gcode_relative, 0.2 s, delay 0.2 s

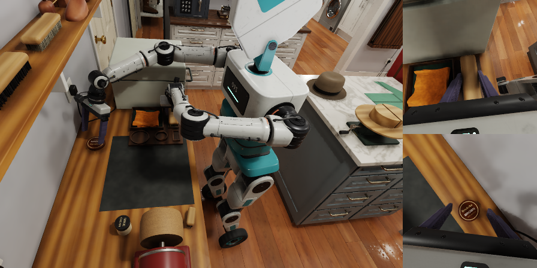R 704 -161 75, 28 20 -94, 58 -81 0, 106. L 317 -267 58, -7 -47 -88, -99 16 0, 49. Base. Camera 529 623 830, -29 -65 -71, -95 30 11

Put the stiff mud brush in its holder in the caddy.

T2 G91 G1 X0.0 Y0.0 Z0.0 A-0.2 B0.0 C0.0 S64.2
